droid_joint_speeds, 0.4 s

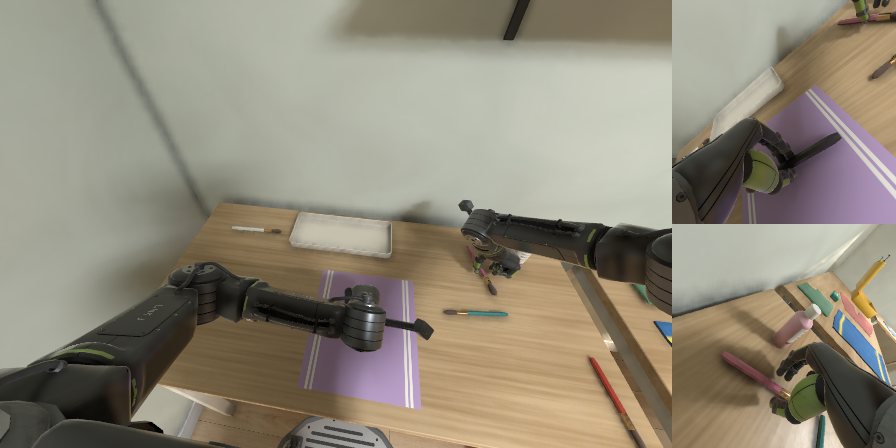R joints 86 33 -122 72 64 -77 129, 560 -345 832, -1 0 -100, 22 -98 0, 31, tips 15 24 124, 24 69 125, 6 70 125, -10 40 66, -21 40 60. L joints 51 16 -91 113 15 -96 93, 372 -23 834, -1 0 -100, -100 0 1, 10, tips 15 -31 125, 23 -56 126, 6 -57 125, -10 -42 56, -22 -42 51. Torso joints 461. Base. Camera 103 10 1431, 68 11 -72, 15 -99 0

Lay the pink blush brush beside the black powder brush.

[-0.11, -0.04, 0.01, -0.12, -0.04, 0.08, 0.00, 0.68, 0.000, 0.000, 0.000, 0.000, 0.000, 0.000, 0.000, 0.000, 0.000, 0.000, 0.000, 0.000, 0.000, 0.000, 0.000, -0.06, 0.00, -0.04, -0.08, -0.07, 0.08, 0.01, 1.00, 0.000, 0.000, 0.000, 0.000, 0.000, 0.000, 0.000, 0.000, 0.000, 0.000, 0.000, 0.000, 0.000, 0.000, 0.000, 0.000, 0.000, 0.000, 0.000]
